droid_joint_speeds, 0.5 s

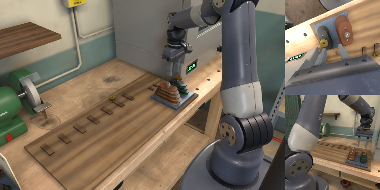R joints 30 31 83 0 67 153, 457 -225 1017, 0 0 -100, 4 100 0, 41. Torso joints 516. Base. Camera -35 562 1536, 53 -62 -58, -76 -65 0

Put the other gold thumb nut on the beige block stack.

[-0.17, 0.06, -0.06, 0.00, 0.00, -0.56, 0.63, 0.000, 0.000, 0.000, 0.000]
